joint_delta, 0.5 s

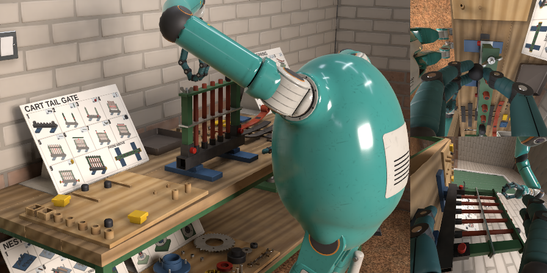R joints 68 79 -124 115 46 71 -10, 287 -174 963, 23 95 21, -24 -15 96, 126, tips 0 -75 146, 12 74 147, -12 74 147. L joints 123 57 -83 95 -58 96 67, 410 111 1191, 0 0 -100, 100 2 0, 11, tips 0 13 145, 12 -15 146, -12 -16 146. Torso joints 487. Base. Camera -721 1568 1523, 58 -77 -28, -80 -60 -1

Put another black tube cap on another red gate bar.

R499499500499500501500500t500500500i500500500m500500500 L515327503349492495524489t500483492i500514494m500514494 B500500500
